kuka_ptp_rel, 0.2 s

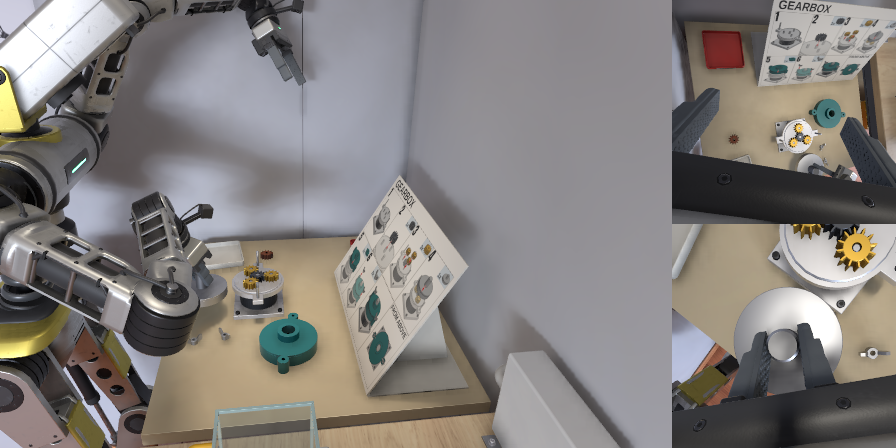R joints 68 26 -89 134 -133 82 56, 305 16 95, 29 34 -89, 76 -65 0, 25. L joints 154 -16 135 77 63 84 -52, 520 241 474, 45 -36 -81, -32 -92 24, 110. Torso joints 452. Base. Camera 455 -898 655, 13 89 -43, 99 -14 3

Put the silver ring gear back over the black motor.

R: PTP_REL {A1 4.17, A2 -1.02, A3 5.72, A4 -1.34, A5 7.66, A6 2.24, A7 -1.18}
R: GRIP(0.0)
L: PTP_REL {A1 -0.05, A2 0.04, A3 0.00, A4 -0.06, A5 0.00, A6 0.00, A7 0.01}
